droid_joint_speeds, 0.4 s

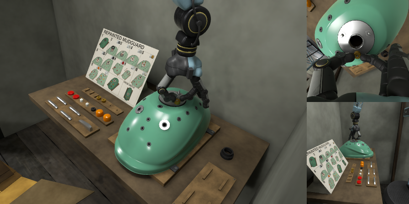R joints 6 55 -11 103 23 24 3, 690 -163 210, 0 1 -100, 80 -60 0, 13, tips 0 -20 158, 30 102 174, 0 16 160, -30 96 176. Torso joints 762. Base. Camera 148 -490 626, 64 52 -57, 66 -74 7

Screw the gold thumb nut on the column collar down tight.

[-0.33, 0.09, -0.44, 0.00, 0.76, 0.18, 1.45, 1.00, 0.000, 0.000, 0.000, 0.000, 0.000, 0.000, 0.000, 0.000, 0.000, 0.000, 0.000, 0.000, 0.004, 0.000, 0.000, 0.000]
